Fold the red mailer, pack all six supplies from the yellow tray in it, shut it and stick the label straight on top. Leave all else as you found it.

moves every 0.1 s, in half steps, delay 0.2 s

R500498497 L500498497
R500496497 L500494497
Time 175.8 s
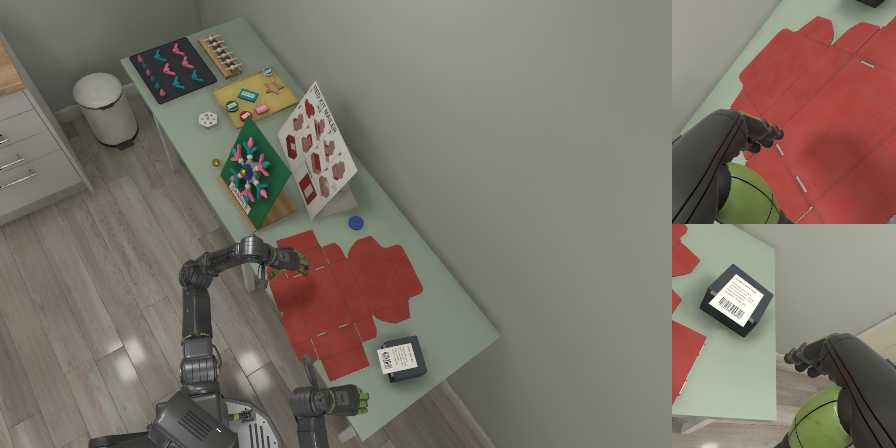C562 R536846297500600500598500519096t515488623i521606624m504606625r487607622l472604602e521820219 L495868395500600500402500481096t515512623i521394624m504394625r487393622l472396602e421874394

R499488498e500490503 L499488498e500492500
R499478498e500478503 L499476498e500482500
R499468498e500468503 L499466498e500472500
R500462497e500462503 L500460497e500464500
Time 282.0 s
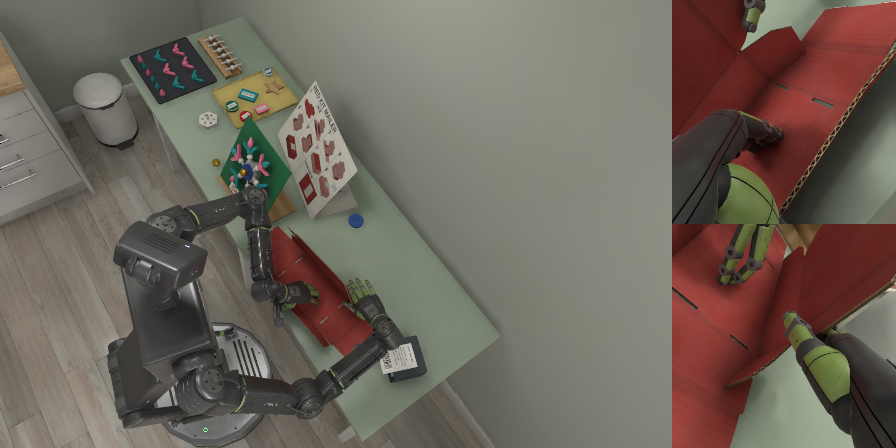C562 R561883372518595527443488581031t555604574i519645595m504653602r482645597l460623585e512854297 L507895379505600501405505470096t516509623i521395625m504394625r488393622l472397603e462839445

R487516495497496495500i514499501m501500501
Ri515498502
R490512497495494493500i516497504
Ri517496504m500500499 Lt501499500
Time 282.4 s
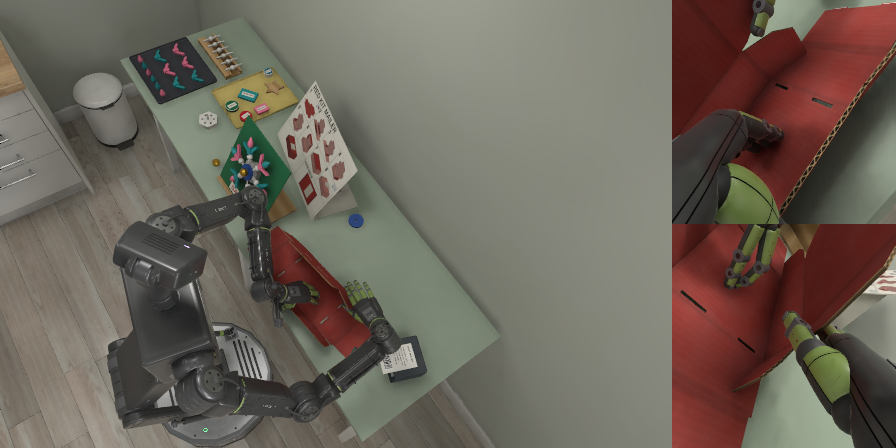C562 R560885371517594529443485581032t555604574i518647592m504654601r482645597l460623585e510856296 L507895378505600501405505471096t515509623i521395625m504394625r488393622l472397603e462839445

Ri517496504m500501498
Ri517494505m500500499
R492510499i518496504m500500501
Ri516493506 Lt501500500
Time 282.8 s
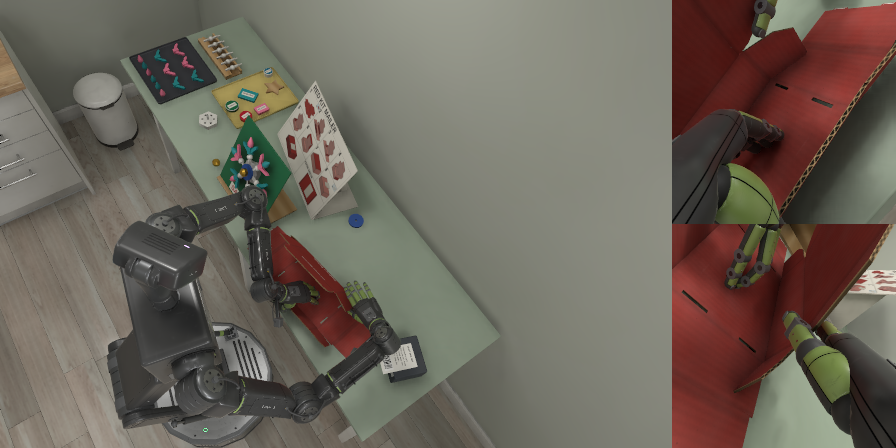C562 R559885371517594529443485581031t555604574i521646593m504654601r482645597l460623585e510856295 L506895378505600501405505471096t515508623i521395625m504393625r488393622l472397603e462839445

Ri517493507
Ri518494505
Ri518494505
Ri518493505 Lt502500500
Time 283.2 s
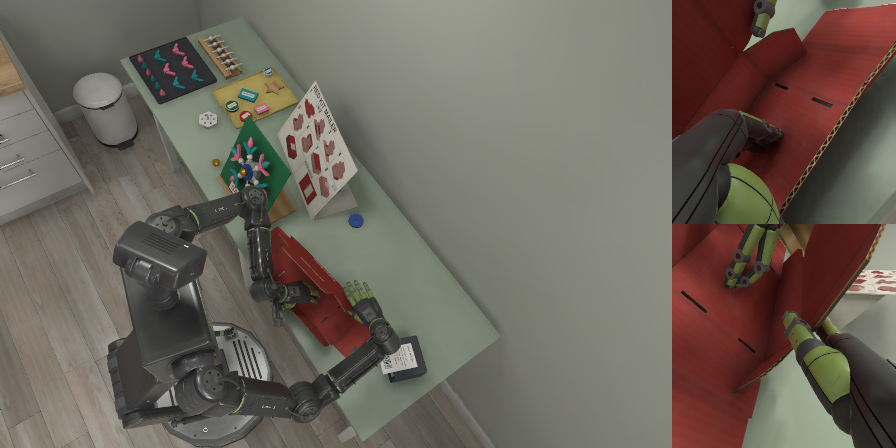C562 R559885371517594530443485581031t556604574i524645594m504654602r482645597l460623585e510856296 L506894378505600501405505471096t515508623i521395625m504393625r488393622l472397603e462839445

Ri517493506 Lm502506503
hold
Ri516493506
Ri516491507
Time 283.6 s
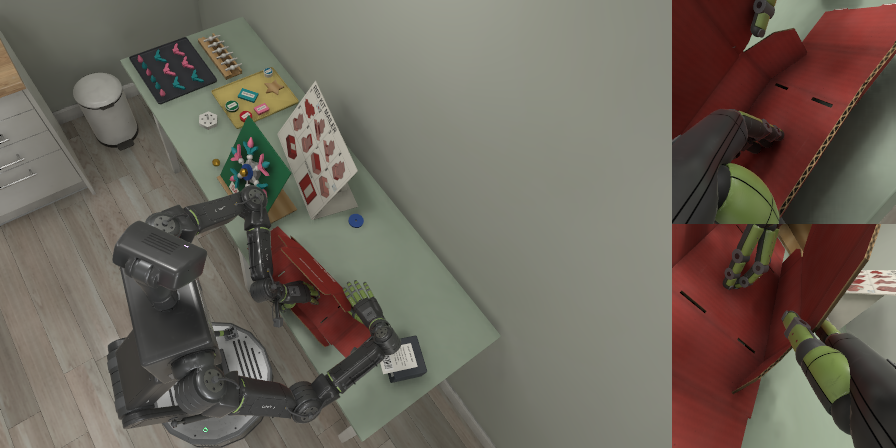C562 R560884371517594530443485581031t556603574i527645594m504654602r482645597l460623585e510856296 L506894378505600501405505471096t516508623i521395625m504393625r488393622l472397603e462839445

hold
Ri515491508
hold
Rt500501499i515491508
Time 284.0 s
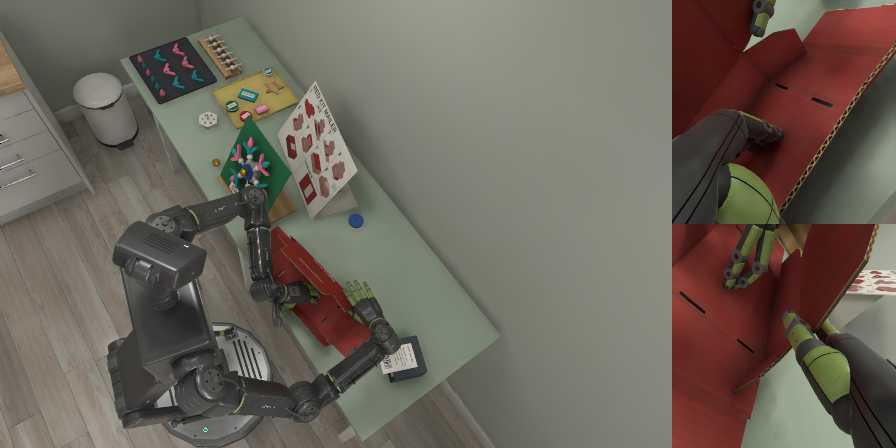C562 R559884371517594530443484581031t556603574i527644595m504654602r482645597l460623585e510856296 L506894378505600501405506471096t516509623i521395625m504393625r488393622l472397603e462839445

Ri515491507
Ri515492507
Ri515491507
Rt498501500
Ri515492507 Lm503506503
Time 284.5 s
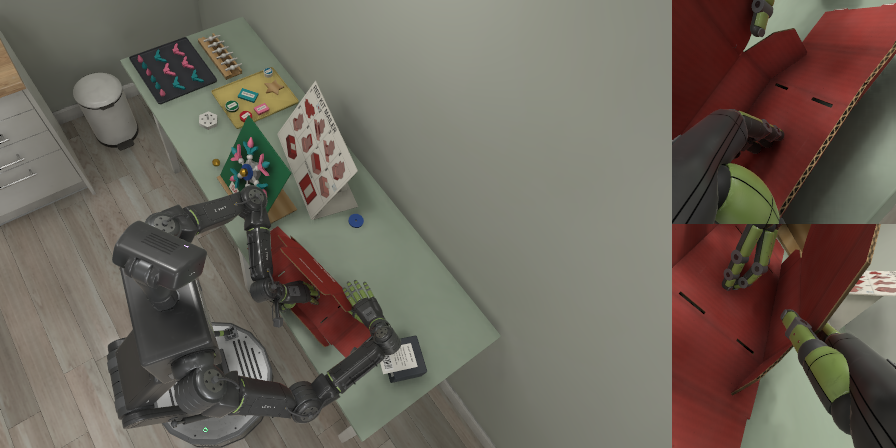C562 R559884371517594530443484581031t557604574i527645596m504654602r482645597l460623585e510856296 L506894378505600501405506471096t516509623i521395625m504393625r488393622l472397603e462839445

Ri514490508
Rt497501500i514491507
Ri514490508
R492516496t499500500 Lm502506503
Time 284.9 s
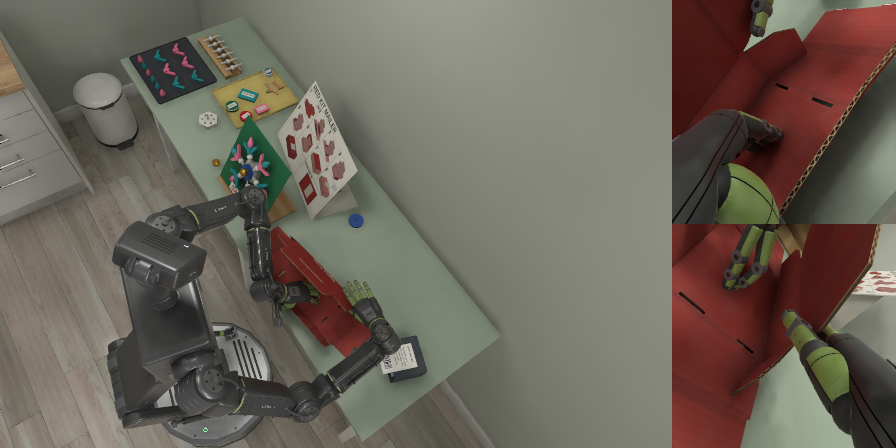C562 R559884371517594530443484581031t557604574i527645596m504654602r482645597l460623585e510856296 L506894379505600501405506471096t516509623i521395625m504393625r488393622l472397603e462839445

Rt499500500 Lt502499500
hold
Rt498501500 Lt502500500
Rt499500500
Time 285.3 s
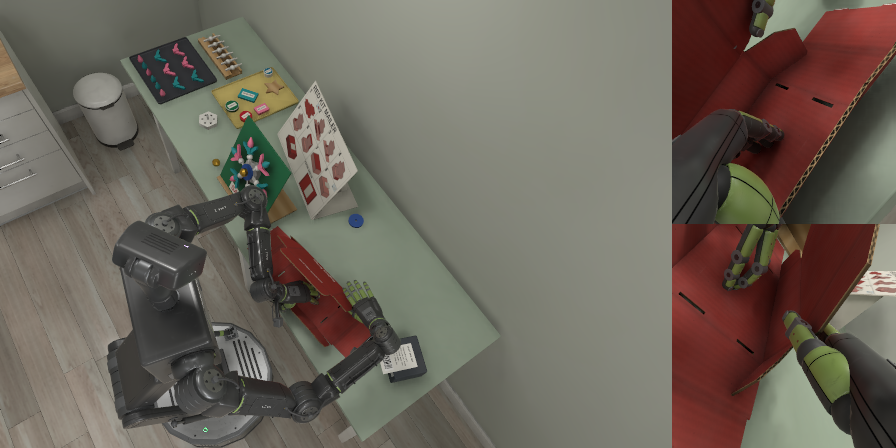C562 R559884371517594530443484581030t555604574i527644596m504654602r482645597l460623585e510856296 L506894379506600501405506470096t516508623i521395625m504394625r488393622l472397603e462839445

Rt498501500i513490508
Rt499500500
Rt498501500
Rt499500500i513490508
Rt499501500
Ri513491508
Rt500500499
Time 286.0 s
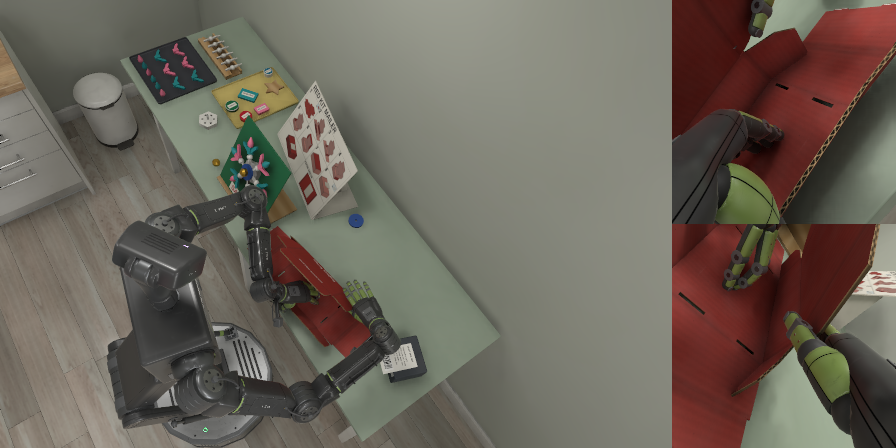C562 R559884371517594530443484581029t554604574i527643597m504654602r482645597l460623585e510856296 L506894379506600501405506471096t517509622i521395625m504393625r488393622l472397603e462839445

Ri513490509
Ri513491508
Rt501500500 Lm501506503
Rt502499500
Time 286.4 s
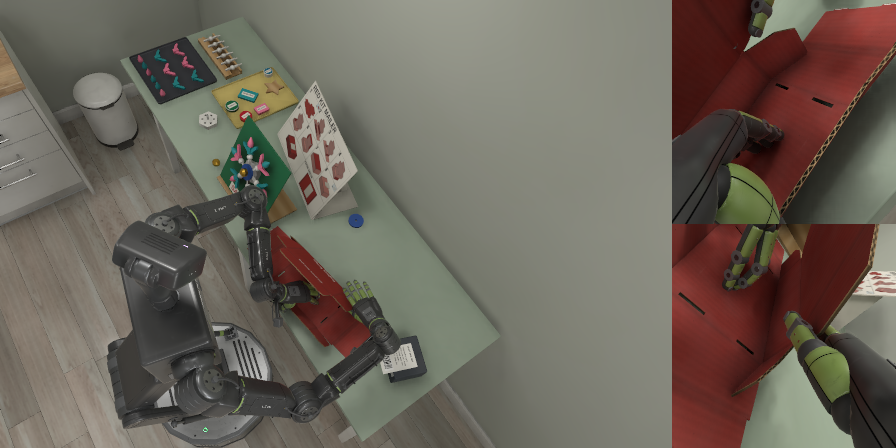C562 R559884371517594530443484581029t554604574i527643597m504654602r482645597l460623585e510856296 L506894379506600501405506471096t517509622i521395625m504393625r488393622l472397603e462839445

hold
Rt497501500
Rt495502500
hold
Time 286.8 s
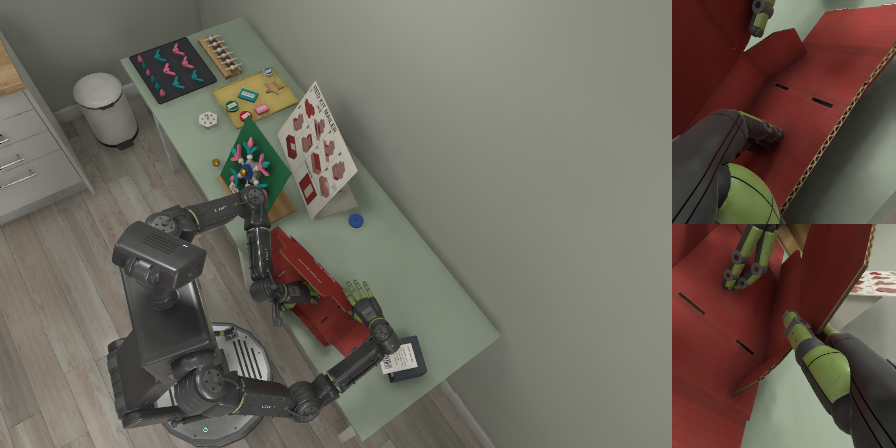C562 R559884371517594530443484581030t556603574i527643597m504654602r482645597l460623585e510856296 L506894378506600501405506471096t517509622i521395625m504394625r488393622l472397603e462839445

Rt496501500i513491507 Lm502506502
Rt496501501
hold
hold
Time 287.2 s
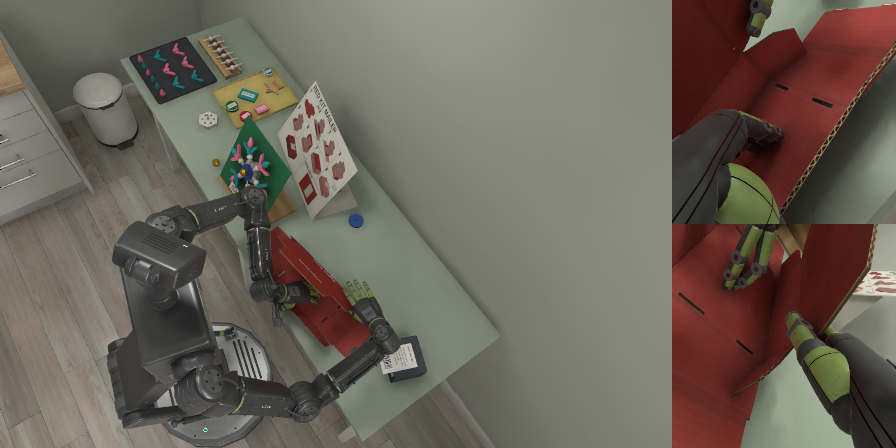C562 R559884371517594530443484581029t552605574i527643597m504654602r482645597l460623585e510856296 L506894378506600501405506471096t517509622i521395625m504394625r488393622l472397603e462839445

Ri513492507
Rt499500500
hold
hold
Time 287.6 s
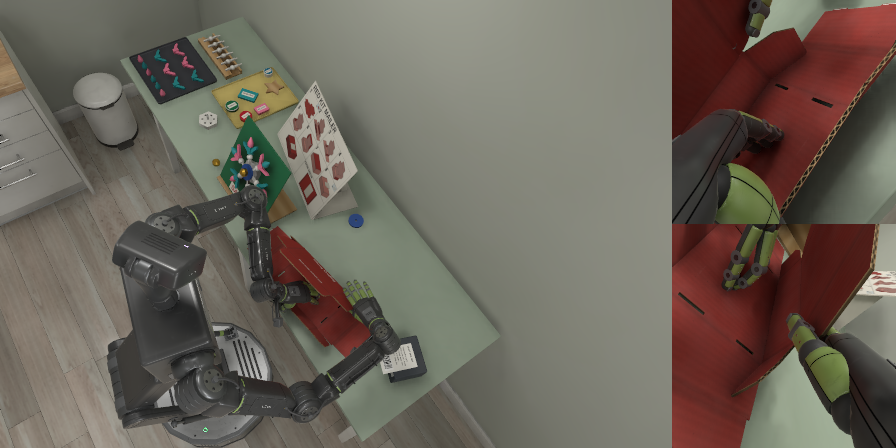C562 R559884371517594530443484581028t551605575i527643597m504654602r482645597l460623585e510856296 L506894378505600501405506471096t517509622i521395625m504394625r488393622l472397603e462839445

Rt498501499
hold
hold
Ri512492506
hold
hold
Ri513492507
Ri512491508
Lm502506503
Ri513492507
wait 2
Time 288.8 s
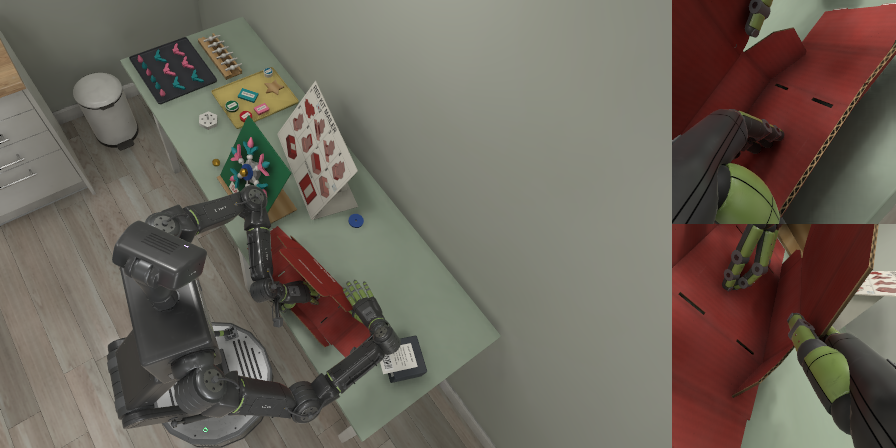C562 R559884371517594530443484581028t550605574i527643597m504654602r482645597l460623585e510856296 L506894378505600501405505471096t517509622i521395625m504393625r488393622l472397603e462839445

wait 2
R496510498
R500504500
R503498505493492493500
R507492510492492496500
R511492512492492496500i510494505
R512494514494492495500i509495503
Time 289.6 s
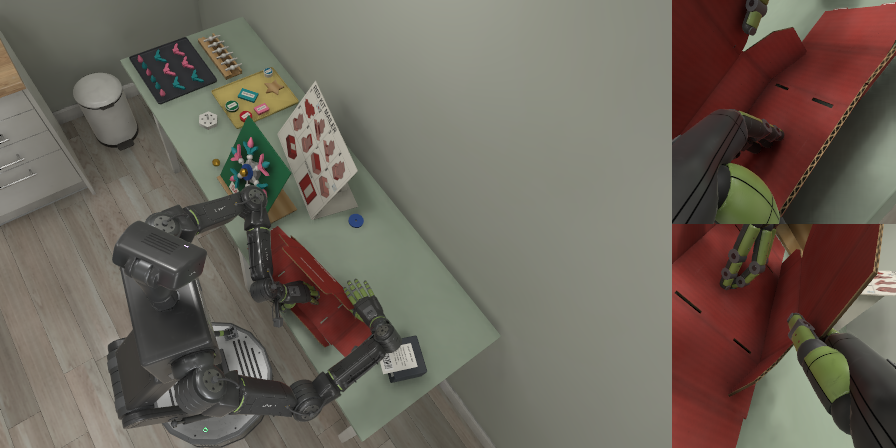C562 R560883372517594529442486580028t550605574i529642599m504654602r482645597l460623585e511855297 L506895379505600501405505471096t517509622i521395625m504394625r488393622l472397603e462839445

R513500518495490496500t498501500i508496503
R515504521495490496500i508497502 Lm502505502
R515512521495490496500i505498501
R514522520493490497500t497501500i503499500
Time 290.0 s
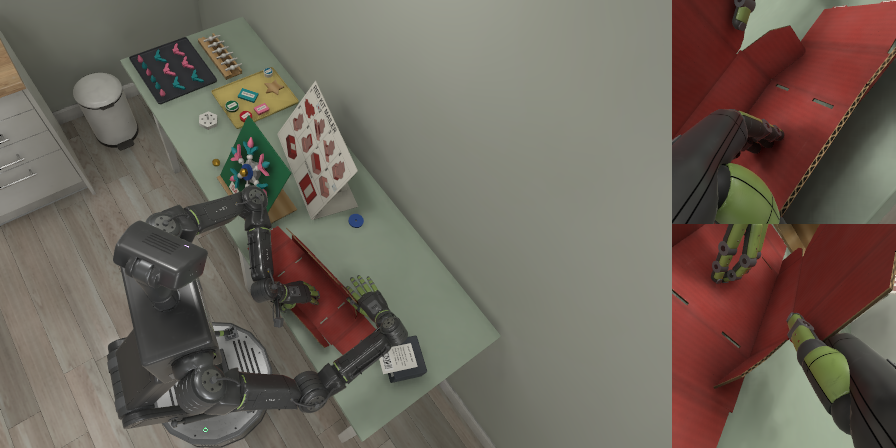C562 R563882375516595527439488579026t551605574i534638602m504654602r482645597l460623585e514850303 L507895378505600501405505471096t517509623i521395625m504394626r488393622l472397603e462839445

R510530517492488499500t497500500i501500499 Lt500499500
R504530517492488496500i500502498
R498524511493490497500t497501501i499502498
R495518506494490499500t499501501i499503497
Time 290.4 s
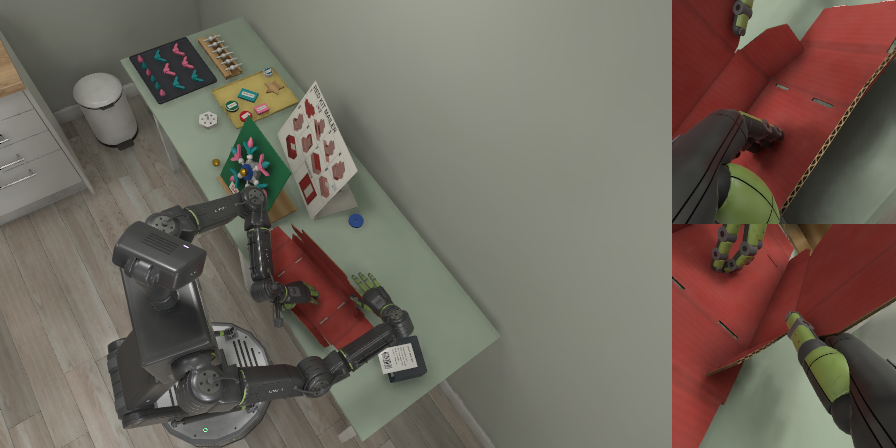C562 R566885379514596525434490574026t552605574i535638602m504654602r482645597l460623585e517842312 L506895378505600501405505471096t517509622i521395625m504393625r488393622l472397603e462839445

R490510497494494499500t497501500i500503497
R484504492494496499500t498500500i500502497
R485498489i499502497 Lm502505501
R486496488t501500500i499502498
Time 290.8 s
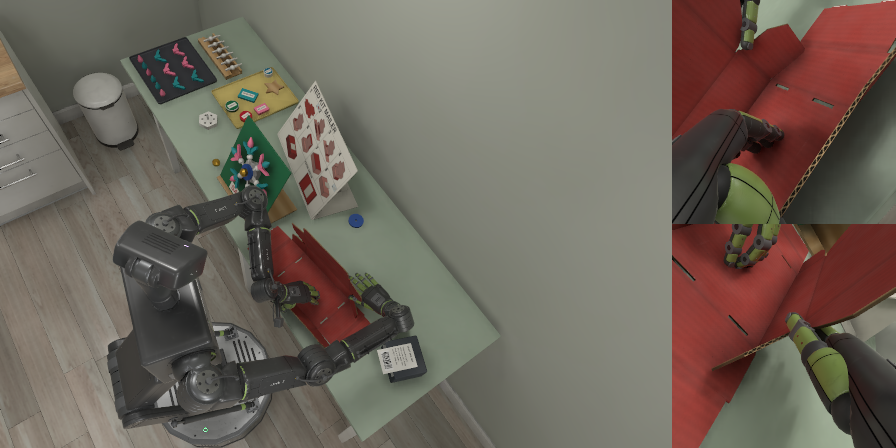C562 R565889381512597522429493570028t552605575i531642598m504654602r482645597l460623585e517839317 L506895379505600501405505471096t517508622i521395625m504394625r488393622l472397603e462839445

R484492487t500500499i500502498
R484488487i502502498 Lm502505502
R485488489t501500499i504503496
R486490490 Lm501505503
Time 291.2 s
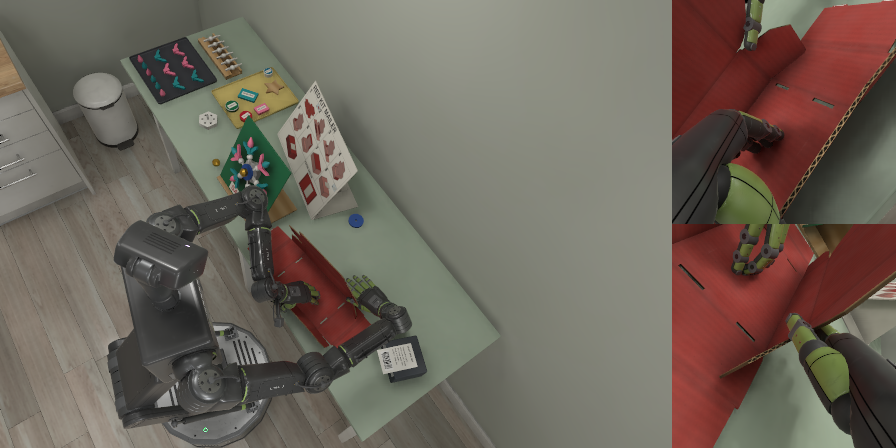C562 R563889379512597521429494571028t551605575i524642599m504654602r482645597l460623585e516844312 L507895379504600501404504471096t517508622i521395625m504394624r488393622l472397603e462839445

Ri506505495
R493494497503496500500t498501499i507505494
R493494497 Lm500504503
Ri508502497 Lt501500500
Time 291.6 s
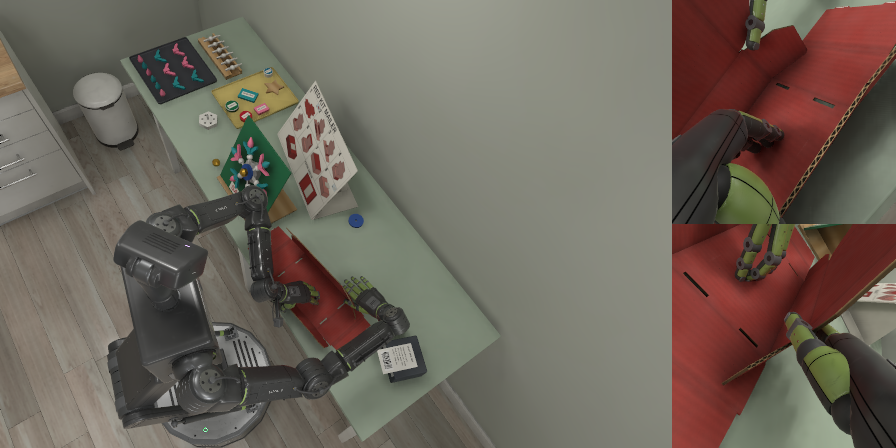C562 R562888377513597520430495571029t553604574i522642598m504654602r482645597l460623585e515846310 L506895378505600501404505471096t516508622i521395625m505394625r488393622l472397603e462839445

Rt499501499i508499501
Ri509503496
Ri510503495
hold
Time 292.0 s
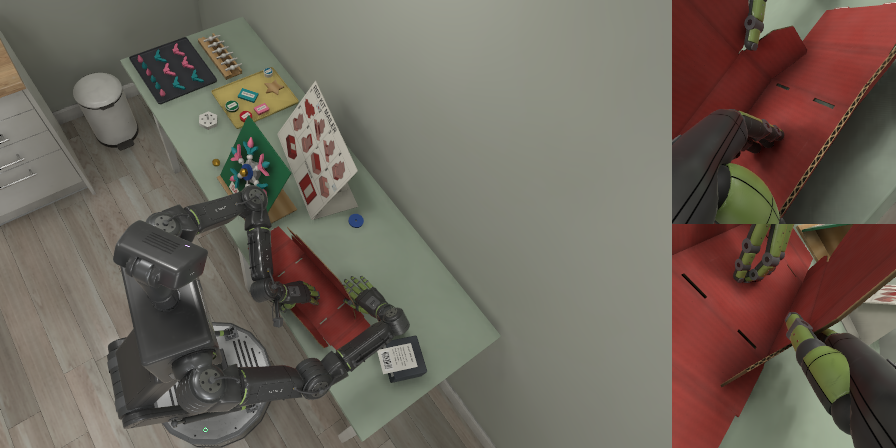C562 R561888377512597521430494571029t553604574i522643598m504654602r482645597l460623585e515846310 L506895378505600501404505471096t516508622i521395625m505394625r488393622l472397603e462839445

Ri510500499 Lm499503502
Ri511502495
Ri512503494
Ri513503494
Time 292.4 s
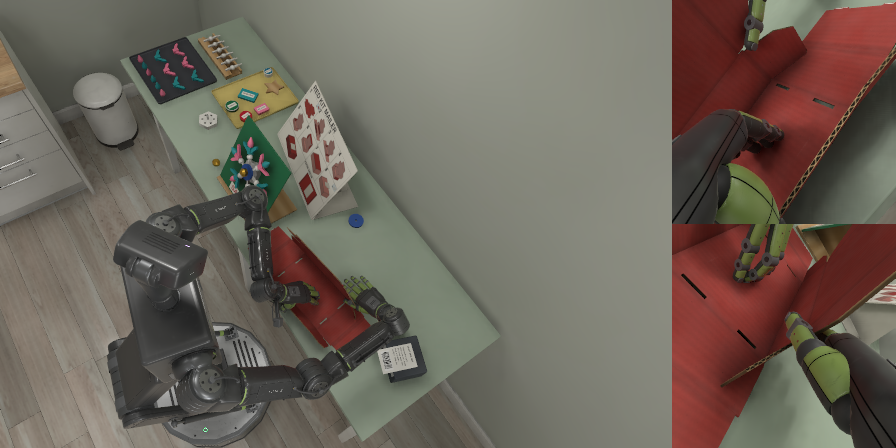C562 R561888377512597521430494571029t553604574i523643598m504654602r482645597l460623585e515846310 L506895378505600501404505471096t516508622i521395625m504394625r488393622l472397603e462839445

Ri513499498
Ri513499498
Ri513502493 Lm500502502
Ri513503492
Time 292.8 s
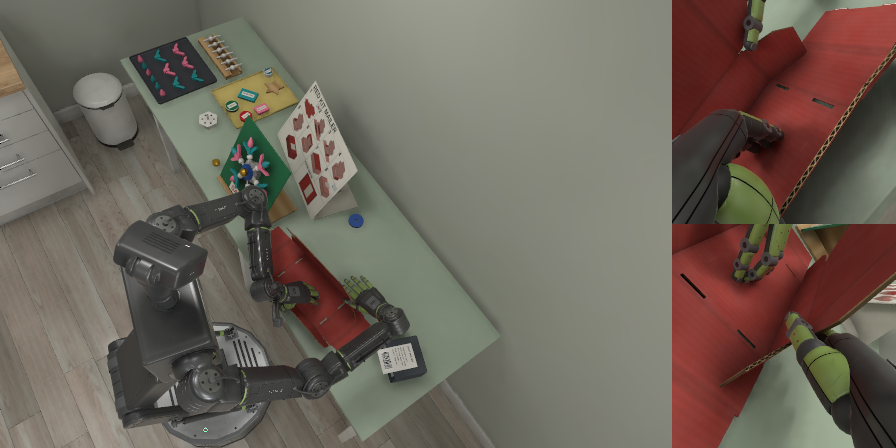C562 R562888377512597521430493571029t553604574i525643597m504654602r482645597l460623585e515846310 L506895378505600501404505472096t516508622i521395625m504394625r488393622l472397603e462839445

Ri513503491 Lm500502503
Ri512505490
Ri512507488
Rt498500501i511504494 Lt502500500
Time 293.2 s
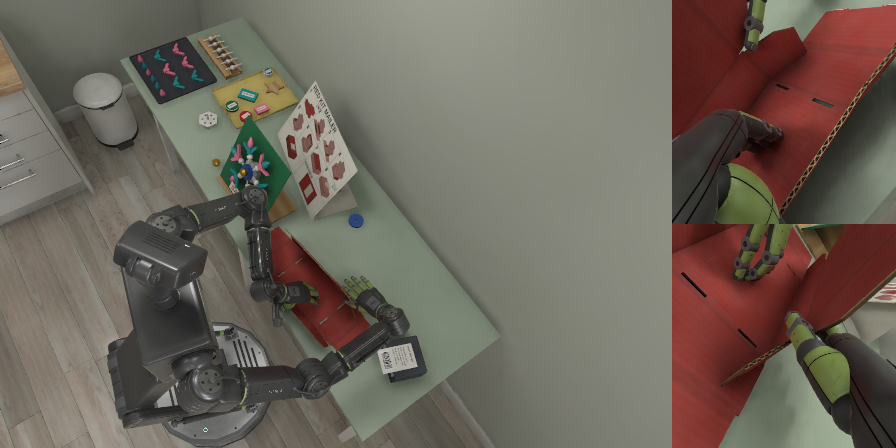C562 R562888377513597521430494571028t553605574i527643595m504654602r482645597l460623585e515846310 L506894378505600501404505472096t516508622i521395625m504394625r488393622l472397603e462839445

hold
Ri511502497 Lm500501502
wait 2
Ri511502497 Lm499501501
hold
Ri511502497
Rt499501499i511502497
Ri511501498 Lm500501502
R492498496i511502496
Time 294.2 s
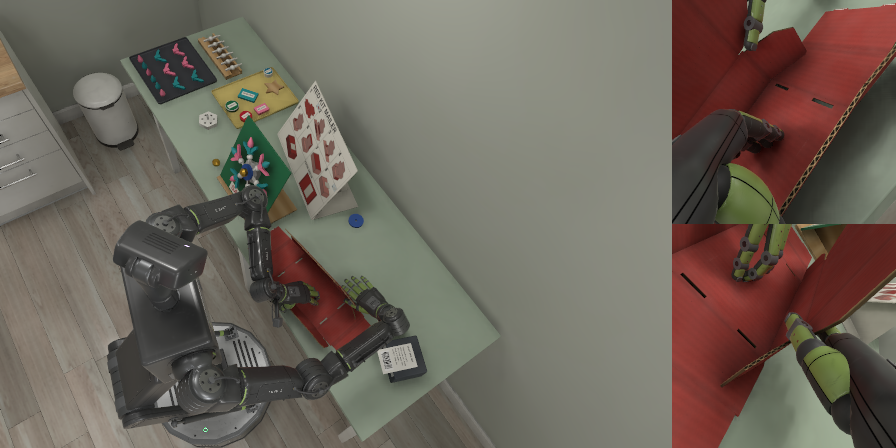C562 R562888377512597521430494572030t553604575i527645595m504654602r482645597l460623585e515846310 L506895378505600501404505472096t516508622i521395625m504394625r488393622l472397603e462839445

R491498494i510501498
R487498492t498501499
R486498490 Lt502501500
R486500490i511500499
R486502490t499501499 Lm500500502
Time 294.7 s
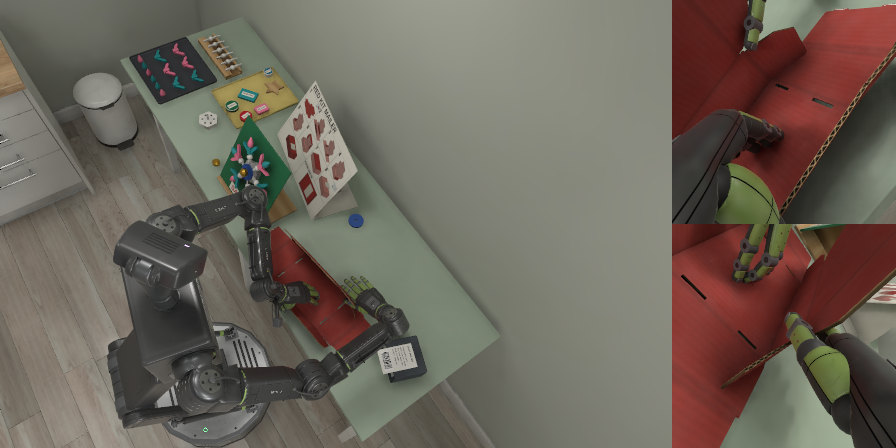C562 R561887377512597521431493572030t553604574i526645595m504654602r482645597l460623585e515847309 L506894378505600501404505472096t516508622i521395625m504394625r488393622l472397603e462839445

R486504490
R485504489i513500498
R486504490i514500498
R486504490i515500498
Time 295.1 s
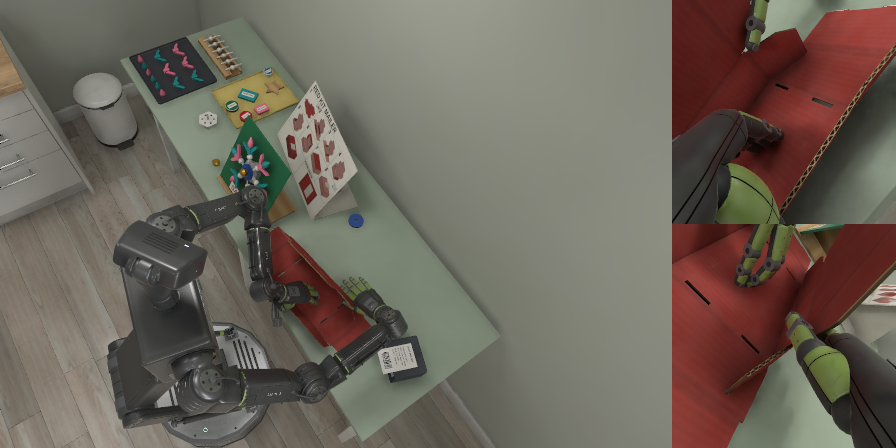C562 R560887376512597521431493572029t552605574i524644596m504654602r482645597l460623585e514848307 L506894378506600501404506472096t517509622i521395625m504394625r488393622l472397603e462839445

Ri516500498
Lm499500502
Ri517500499
Ri518499500
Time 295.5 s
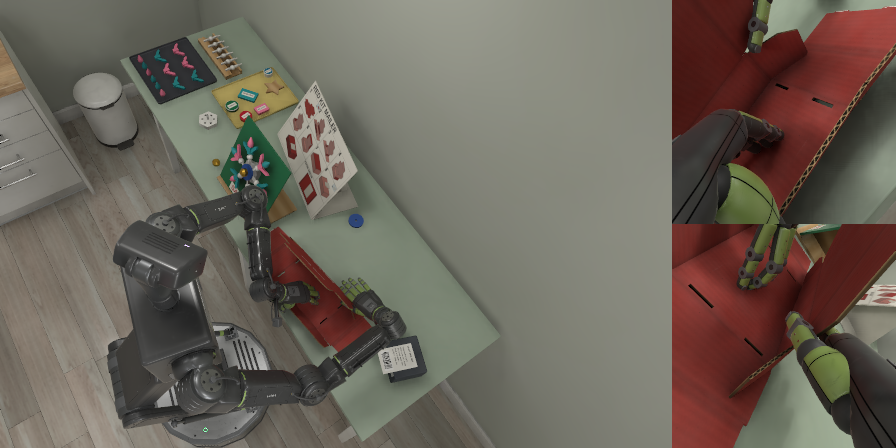C562 R559887375512597522431492572029t552605574i523643596m504654602r482645597l460623585e514850306 L506894378506600501404506472096t517509622i521395625m504394625r488393622l472397603e462839445

Ri518500499
Rt499500500i519500498
Ri519499498
Ri520498499
Ri521499498
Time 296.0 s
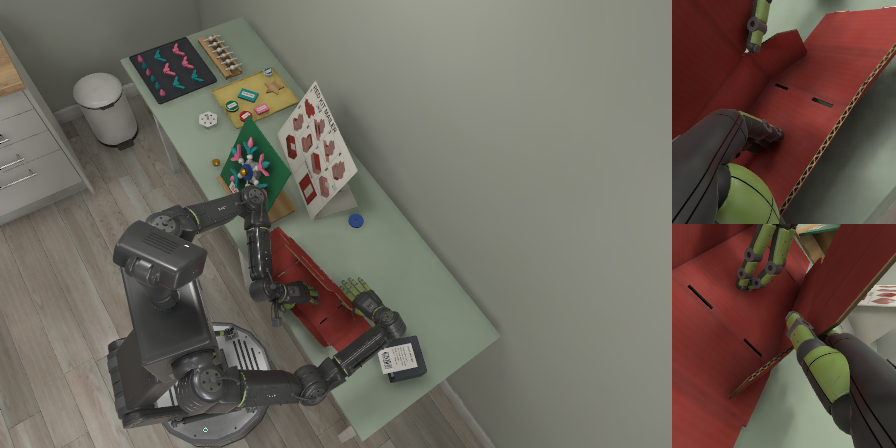C562 R559887375512597522432492572029t553605574i523644597m504654602r482645597l460623585e514850306 L506894378506600500404506472096t517509622i521395625m504394625r488393622l472397603e462839445

Rt500501500i521500497
Rt500500501i521499497
Rt498501500i522500496
Rt497501500i522499497
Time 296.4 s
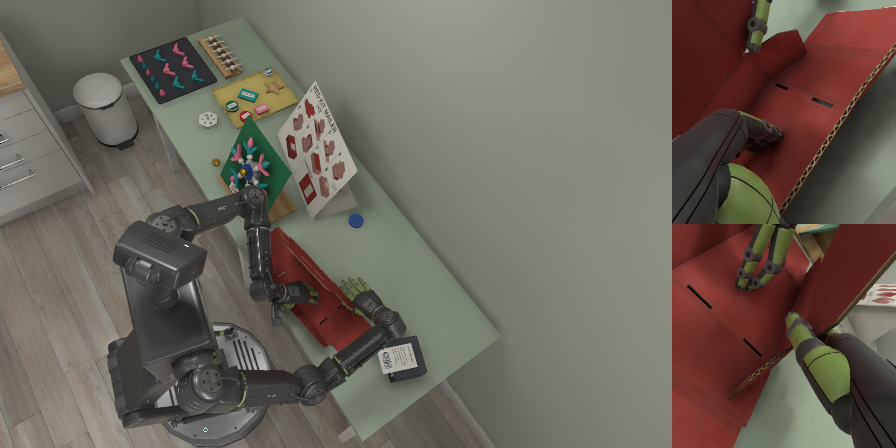C562 R559887375512597522432492573029t553604574i524643597m504654602r482645597l460623585e514850306 L506894378506600500404506472096t517509622i521395625m504394625r488393622l472397603e462839445

hold
Ri522499497
Lm500500503
Ri522499497
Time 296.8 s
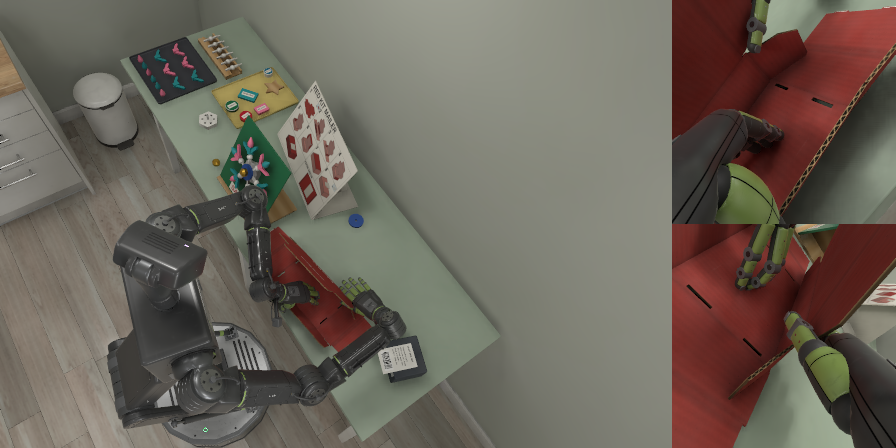C562 R559887375512597522432492573029t554605574i525643597m504654602r482645597l460623585e514850306 L506894378506600500404506472096t517509622i521395625m504394625r488393622l472397603e462839445

Ri523499497
hold
Ri523499496
Ri523497498 Lm499499502
Ri523496500
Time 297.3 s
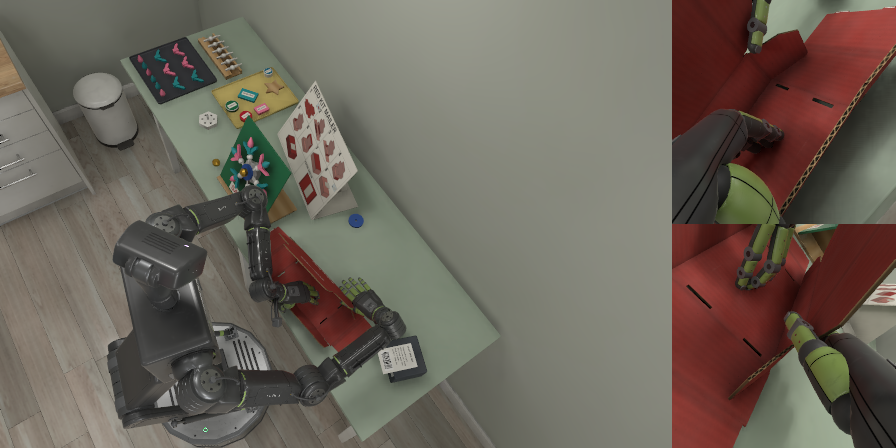C562 R559887375512597522432492573029t553605574i526644597m504654602r482645597l460623585e514850306 L506894378506600501404506472096t517509622i521395625m504394626r488393622l472397603e462839445

Rt499500499i523495500 Lm499499501
Ri523499495
Rt498501499i523499494
Rt501500500
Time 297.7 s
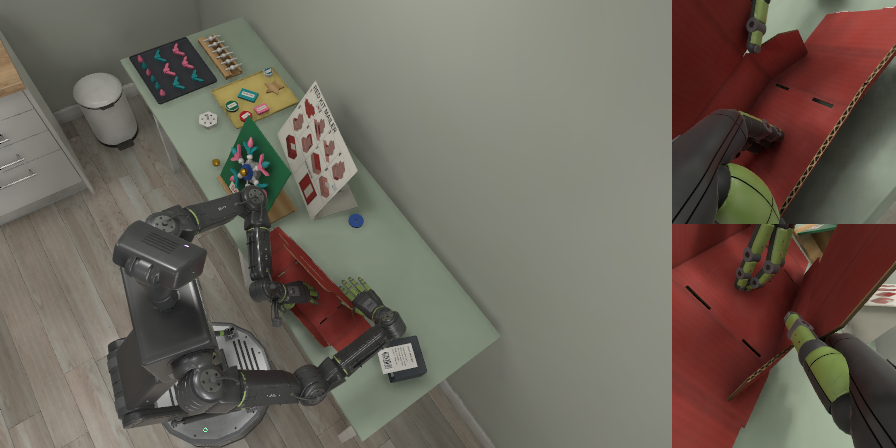C562 R559887376512597522432492573029t553605575i526643598m504654602r482645597l460623585e514850306 L506894378506600501404506472096t517509622i521395625m504394626r488393622l472397603e462839445

Rt500501500i522498497
Rt498500500i523499496
R489504488i522498497
R486504488i522498498
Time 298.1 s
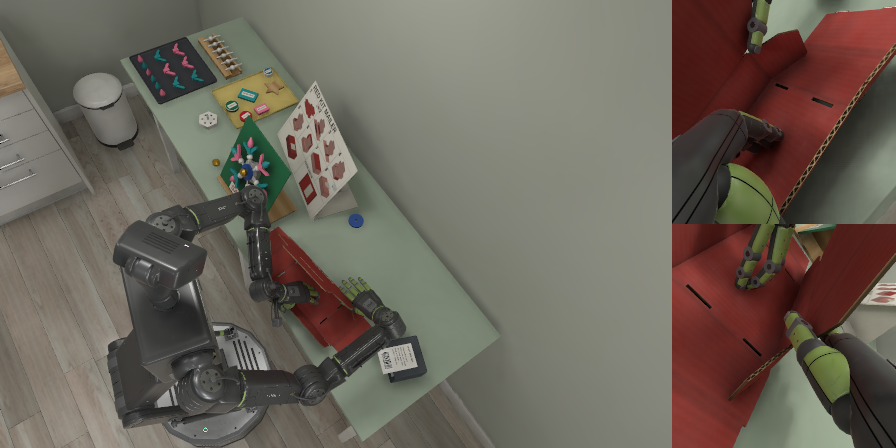C562 R559887375512597522432492573029t555604574i527643596m504654602r482645597l460623585e514850306 L506894378506600501404506472096t517509622i521395625m504394625r488393622l472397603e462839445

R485504486t497501501
R484506484t499501501
R481506484
R481506484t499500500i524498498
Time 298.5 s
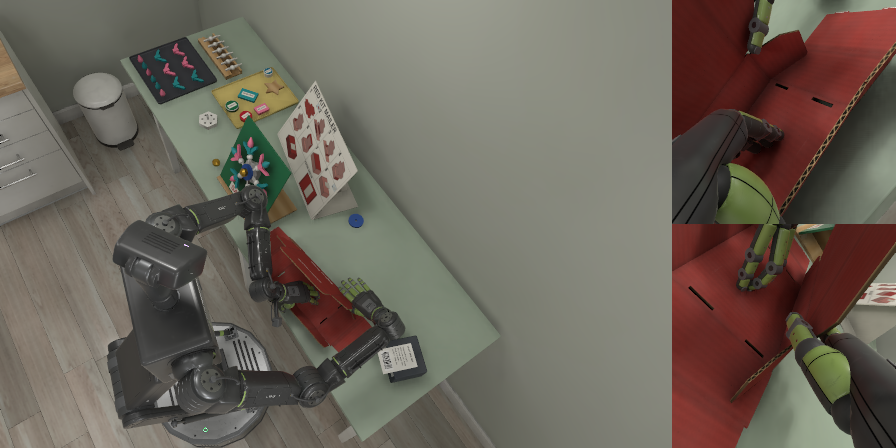C562 R558887375512597522432492573029t552605574i526643596m504654602r482645597l460623585e514851305 L506894378506600500404506472096t517509622i521395625m504393625r488393622l472397603e462839445

R481506484
R482506486
R485506486t500500499i527499497
R486506488t501500499i527499496 Lm499500503
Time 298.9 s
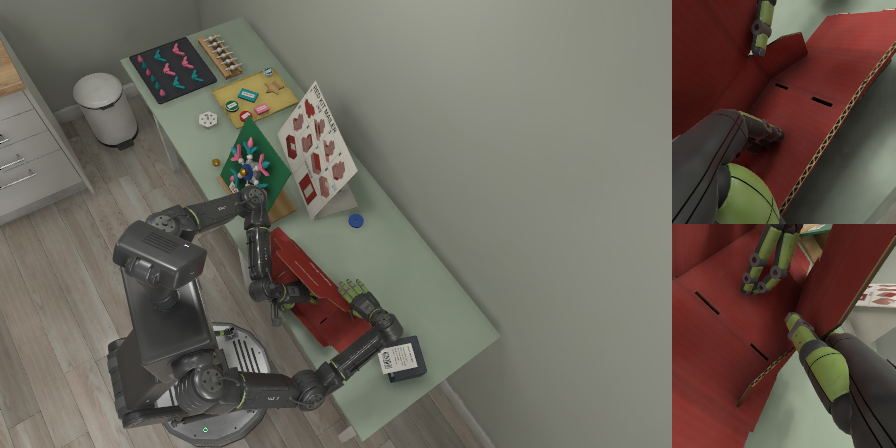C562 R557887373512597522433492574029t552605575i523643597m504654602r482645597l460623585e513852302 L506894378507600500404507472096t517509622i521395625m504393625r488393622l472397603e462839445

Rt500501499i522499495
Rt499501499i517499495
Rt497501499i515500495
Rt495502499i513501494 Lm499503501
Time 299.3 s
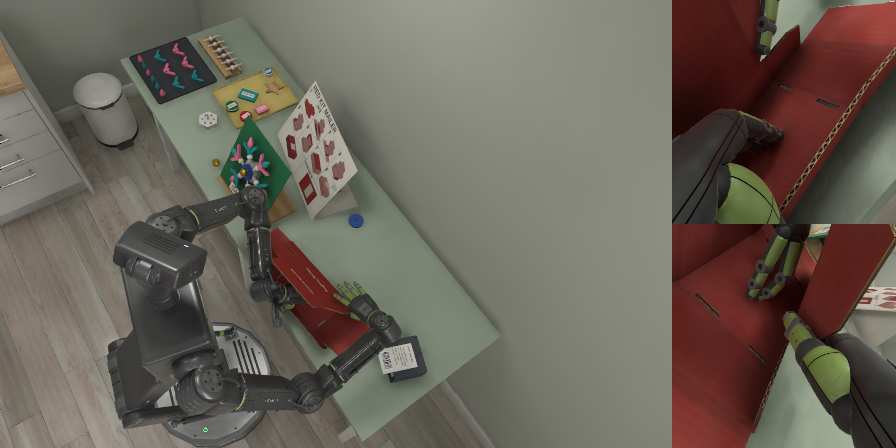C562 R555888372513597521431493572029t555603575i536642598m504654602r482645597l460623585e512853301 L506895378505600500404504472096t517509622i521395625m504392626r488393622l472397603e462839445

Rt495502499i511500496
Rt494503499i510501495 Lm499503501
Ri508501496 Lm499504501
Rt496502499i507502494
